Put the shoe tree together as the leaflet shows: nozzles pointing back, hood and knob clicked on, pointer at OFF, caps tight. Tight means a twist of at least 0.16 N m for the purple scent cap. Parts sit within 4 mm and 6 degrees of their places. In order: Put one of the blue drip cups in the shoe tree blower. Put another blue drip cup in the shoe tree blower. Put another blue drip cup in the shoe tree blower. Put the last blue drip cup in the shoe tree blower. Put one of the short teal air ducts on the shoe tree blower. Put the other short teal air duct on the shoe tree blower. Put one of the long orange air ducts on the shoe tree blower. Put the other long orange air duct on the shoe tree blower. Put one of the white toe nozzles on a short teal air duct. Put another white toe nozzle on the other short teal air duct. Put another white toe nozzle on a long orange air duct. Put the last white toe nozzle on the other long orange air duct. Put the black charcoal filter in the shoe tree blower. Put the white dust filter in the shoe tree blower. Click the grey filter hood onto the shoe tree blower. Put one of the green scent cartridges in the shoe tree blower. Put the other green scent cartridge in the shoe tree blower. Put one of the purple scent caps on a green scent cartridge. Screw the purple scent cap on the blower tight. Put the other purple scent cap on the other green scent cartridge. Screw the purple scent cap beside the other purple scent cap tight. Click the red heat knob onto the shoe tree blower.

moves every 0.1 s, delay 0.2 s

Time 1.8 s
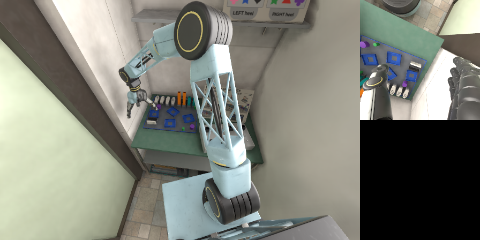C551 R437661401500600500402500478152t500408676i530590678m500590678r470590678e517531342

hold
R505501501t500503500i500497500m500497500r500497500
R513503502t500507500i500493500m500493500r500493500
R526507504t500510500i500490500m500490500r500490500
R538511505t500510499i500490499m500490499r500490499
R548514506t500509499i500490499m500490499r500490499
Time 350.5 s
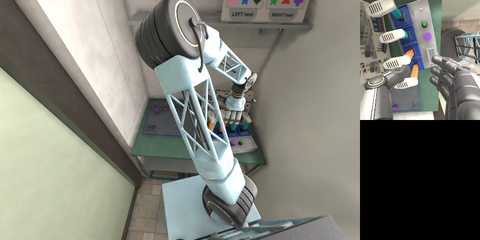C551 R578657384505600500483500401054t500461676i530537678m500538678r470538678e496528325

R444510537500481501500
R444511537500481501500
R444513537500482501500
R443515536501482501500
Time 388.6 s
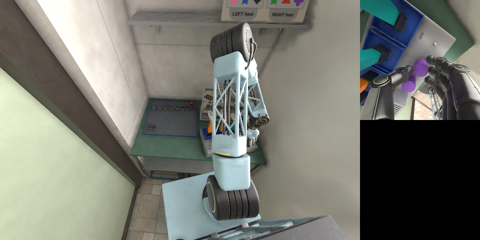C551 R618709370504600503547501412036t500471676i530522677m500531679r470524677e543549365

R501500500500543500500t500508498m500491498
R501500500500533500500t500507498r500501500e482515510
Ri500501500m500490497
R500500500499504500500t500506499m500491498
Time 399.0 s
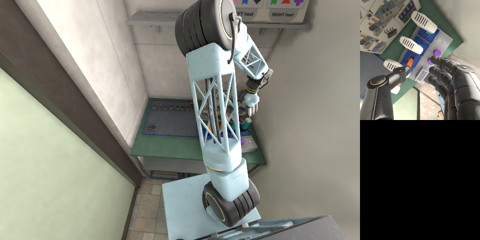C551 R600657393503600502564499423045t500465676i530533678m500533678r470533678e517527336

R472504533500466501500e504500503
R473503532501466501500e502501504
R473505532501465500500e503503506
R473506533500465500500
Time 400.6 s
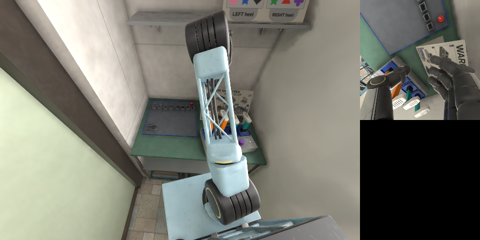C551 R553666450500600502543499590045t500465676i530533678m500533678r470533678e522539353

R473506533501466500500
R474507534501466500500
R474508535501466500500
R475511536501466500500
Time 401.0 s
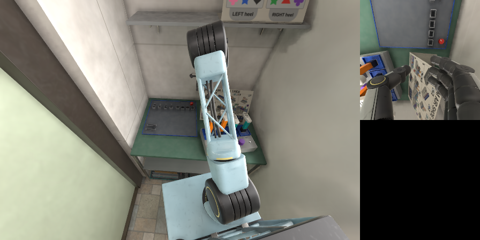C551 R542668464499600502496498600045t500465676i530533678m500533678r470533678e524546361

R477514538501466500500
R478517537501466501500
R480520535501466501500
R484525531501465500500
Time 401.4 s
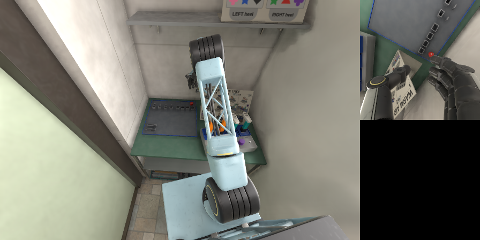C551 R533673479498600501450498586045t500465676i530533678m500533678r470533678e527559371

R488530527501465500500e505539523
R495536522501466501500
R503542518501466501500
R509550514502468501500
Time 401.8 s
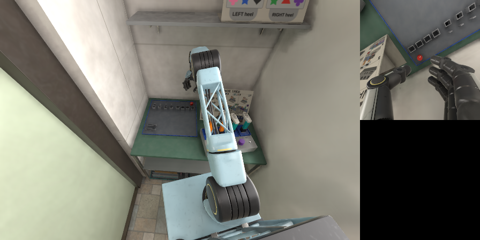C551 R528685490498600500415498552045t500465676i530533678m500533678r470533678e530575381

R511559511502470500500
R508564509501476500500
R506563506501485500500
R503547504501493501500
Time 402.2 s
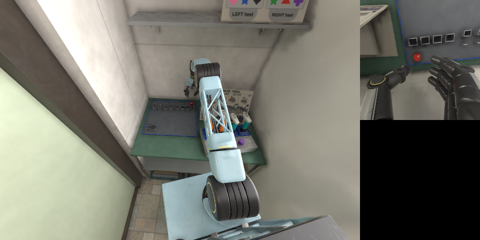C551 R531704494497600500401497517045t500465676i530533678m500533678r470533678e534588387

R502523501
hold
hold
hold
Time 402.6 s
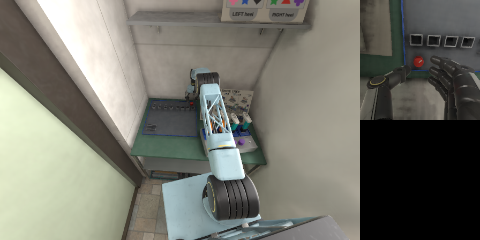C551 R532719496496600500400496507045t500465676i530533678m500533678r470533678e537602391

R500512500
R500520500
R500519500
hold
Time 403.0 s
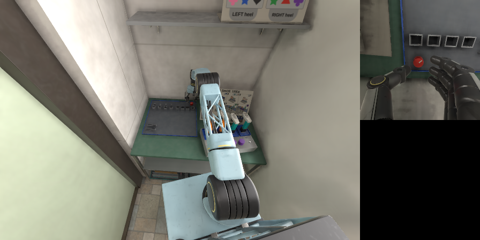C551 R532724496496600500400496507045t500465676i530533678m500533678r470533678e537605391

hold
hold
R500501500
hold
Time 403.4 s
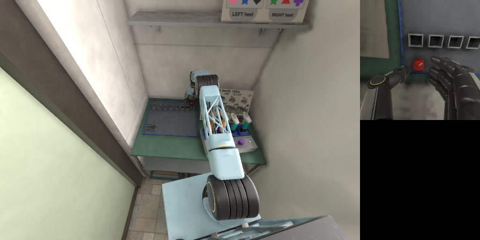C551 R532725496496600500400496507045t500465676i530533678m500533678r470533678e537606391

hold
R501501500
R502502499500499499500
R503504498500498499500
R502504498
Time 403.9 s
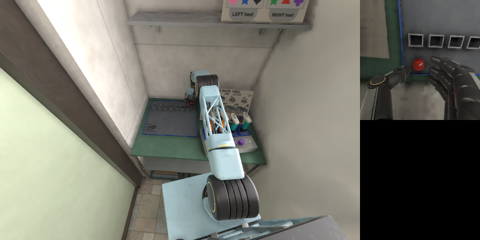C551 R533726496497600500400497507045t500465676i530533678m500533678r470533678e537606391

R502506499
R501506500
R500507500
R499505500
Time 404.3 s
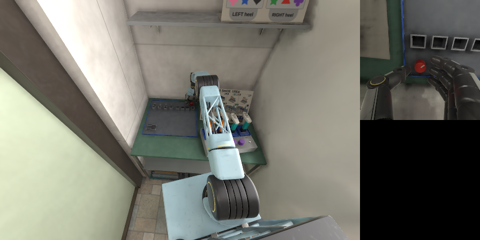C551 R533728495497600500400497505045t500465676i530533678m500533678r470533678e537607392

R500505500
R500505500
R500505500
hold
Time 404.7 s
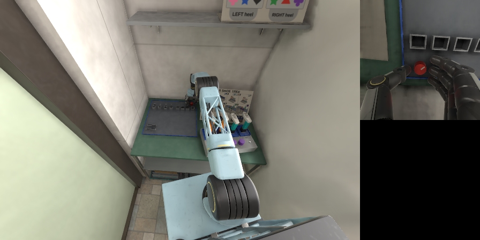C551 R533730495497600500400497505045t500465676i530533678m500533678r470533678e537608392

hold
hold
R500501499
hold
R499501499
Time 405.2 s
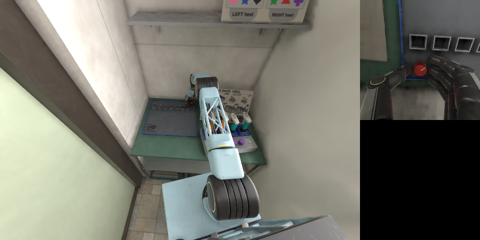C551 R533731495497600500400497505045t500465676i530533678m500533678r470533678e537609392

hold
hold
hold
Rt500501500i500498500m500498500r500498500
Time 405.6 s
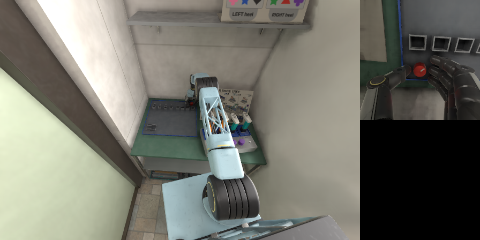C551 R533731495497600500400497505045t500465676i530533678m500533678r470533678e537609392

Rt500505500i500495500m500494500r500495500
Rt500508500i500492500m500491500r500492500
Rt500510500i500490500m500490500r500490500
Rt500504500i500495500m500495500r500495500
Rt500499500i500495500m500499500r500495500
Rt500504499i500499500m500496499r500499500
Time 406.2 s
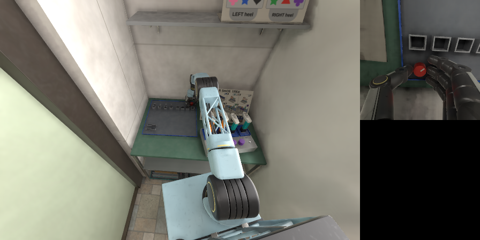C551 R533731495497600500400497505030t500472676i530524678m500526679r470525678e537609392

Rt500513496i500495498m500492497r500495498
Rt500521492i500492497m500488496r500492497
Rt500521492i500492497m500486496r500492497
Rt500517494i500494498m500483495r500494498
Rt500513496m500480494
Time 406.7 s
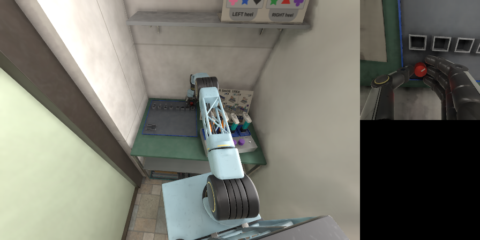C551 R533731495497600500400497505028t500477674i530517676m500528679r470517676e537609392

Rt500510497i500499500r500499500
Rt500509497i500501501m500482495r500501501
Rt500508497i500502501m500483495r500502501
Rt500507498r500502501
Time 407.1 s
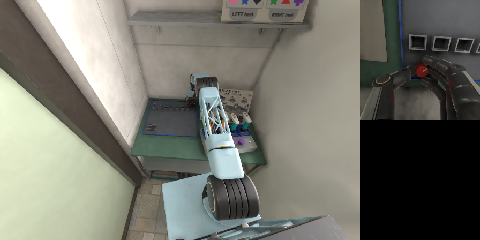C551 R533731495497600500400497505028t500478674i530513675m500529679r470514675e537609392

R500495500t500506499i500502501m500484496r500502501
R499483500m500483496r500502501
R498465499500501500500t500508498m500483495r500501500
R497449497500504500500m500486496e495463493
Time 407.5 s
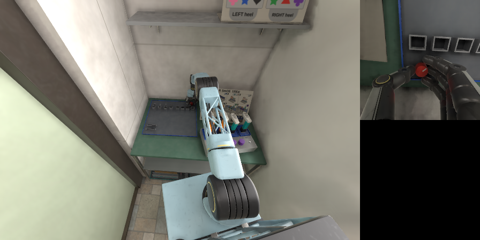C551 R533730495497600500400497505028t500476675i530515676m500528679r470516676e537607391

R496438494500507500500t500508497m500488496r500501500e492453488
R494433490499511500500t500507498m500488497e491449484
R493431488499515500500t500506499i500501501r500501501e491448481
R492431488499519500500e491452480
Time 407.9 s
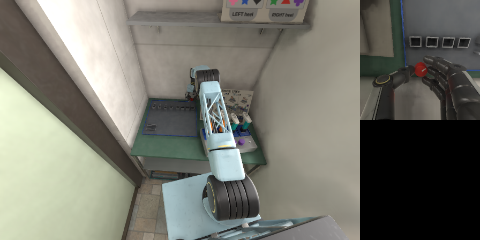C551 R531710493497600501401497512028t500476675i530516676m500528679r470517676e535589387

R497434484499521500500t500506498i500501500m500487496e491452477
R505438475499521500500t500506498i500501500m500489497r500501500
R516444466499521500500t500504498i500502500m500490497
R527451459499522500500r500502500
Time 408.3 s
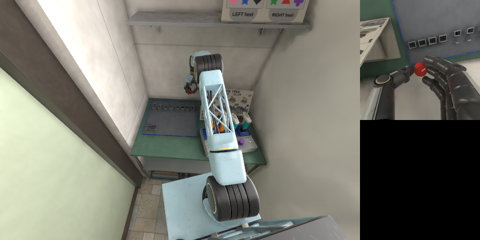C551 R529683487497600502407497537029t500475676i530517677m500527679r470518677e531568377

R537463453499523500500m500489497
R543478448499522500500t500507498i500499500m500488497r500499500
R547489446499522500500t500510497i500498499m500487496
R548497447499522500500t500511497i500497499r500497499
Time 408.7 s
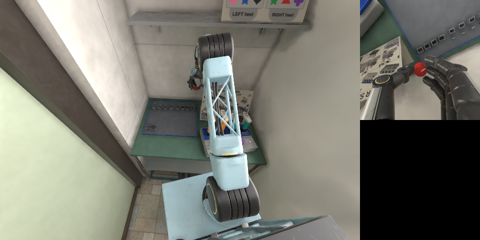C551 R540665471497600503423496564029t500474676i530519677m500526679r470519677e534545362

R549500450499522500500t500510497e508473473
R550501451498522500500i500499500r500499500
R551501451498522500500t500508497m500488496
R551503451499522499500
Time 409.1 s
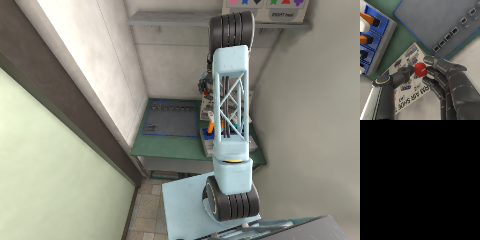C551 R559664450498600504446496584028t500475676i530516676m500527679r470517676e538533350

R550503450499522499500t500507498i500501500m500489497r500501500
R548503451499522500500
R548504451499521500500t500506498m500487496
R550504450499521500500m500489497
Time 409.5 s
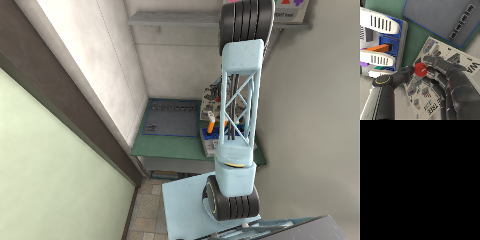C551 R579665430499600503474496597026t500476675i530516676m500525679r470517677e544526341

R549504450499522499500e510491485
R548504449499522499500e510492487
R547505450500522500500t500507498e511493489
R549505451500522500500m500488496r500499500e515495491
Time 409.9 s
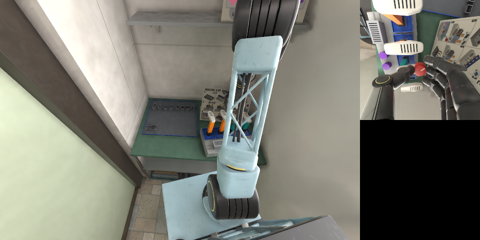C551 R599666410500600503505497600027t500475676i530517676m500526679r470518677e549522334

R551506452499521500500
R551507452499521499500
R549516455499519499500
R543531460499516500500
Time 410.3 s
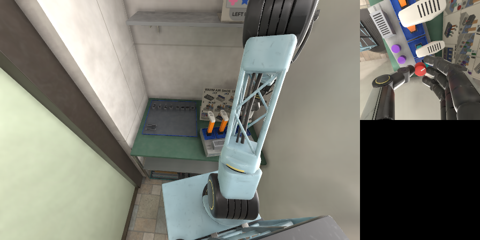C551 R619669390500600503534497594027t500475676i530517676m500525679r470517677e556521331

R533548470499512500500
R520561481500508499500
R509564490
R502562495500501499500
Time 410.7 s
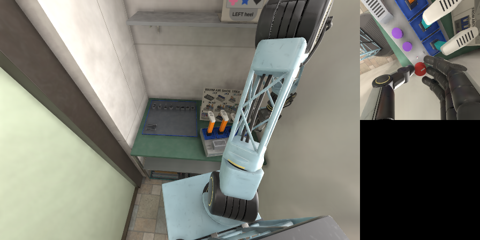C551 R635683375501600502553498585027t500475676i530517676m500525679r470517677e569528339

R500553498e527528524
R498540499e521522517
R498525499e515514508
R499511499e508506502
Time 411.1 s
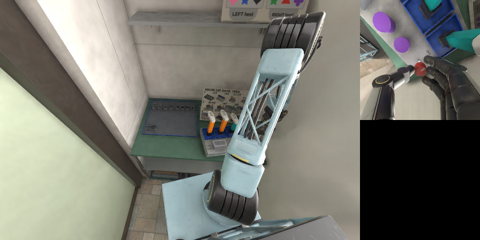C551 R636707373501600502555498583027t500475676i530517676m500525679r470517676e580540349

R499503500t500506499i500501501m500489497r500501501e503501500
Rt500503500i500502501m500491498r500503501e500499499
Ri500502501
Rt500503499m500492498
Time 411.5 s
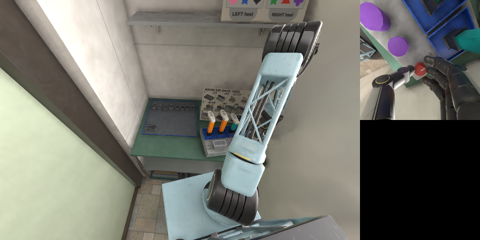C551 R636711372502600502555497584027t500475676i530518677m500525679r470517677e582541350

Rm500493498
Ri500501500r500501500
hold
hold
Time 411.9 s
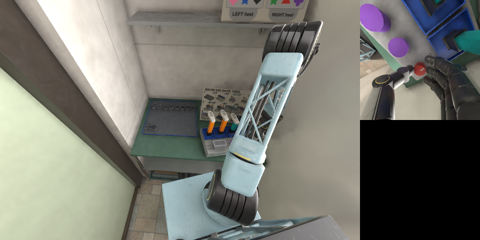C551 R636711373502600502555497584028t500474676i530519677m500525679r470520677e582541350

R500498500
R500497501
R499497501498501501500
R499498502496502501500
R498499502494503501500
R499499502494503501500
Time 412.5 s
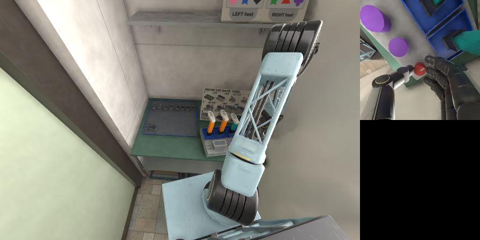C551 R636710373501600501556499583028t500474676i530520677m500525679r470520677e580542352

R499500501
hold
hold
hold
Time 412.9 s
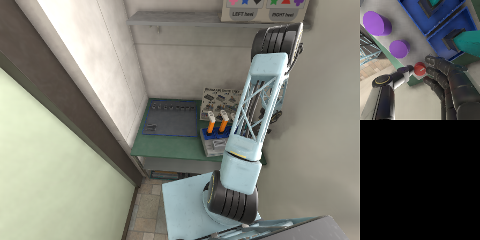C551 R635710373500600495558505581028t500474676i530520677m500525679r470520677e576544355

hold
R500500500
R501501500
R501502500
R501504500
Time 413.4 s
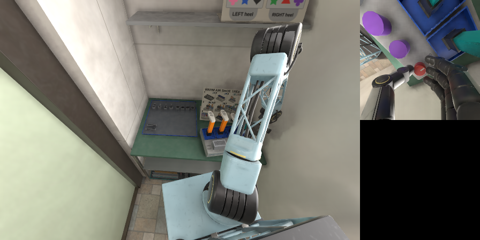C551 R635710373500600495558504581028t500474676i530520677m500525679r470520677e576544355

R500505500
R500506499
R501506499
R501507499t500506498i500499500r500499500
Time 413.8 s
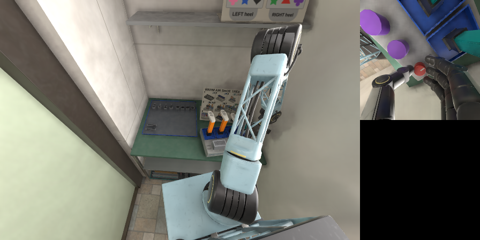C551 R635712373500600495558505581028t500474676i530520677m500525679r470520677e577545356

R501506500m500493498
R500504500
Rt500507498m500492498r500499500
Rt500508498i500499500
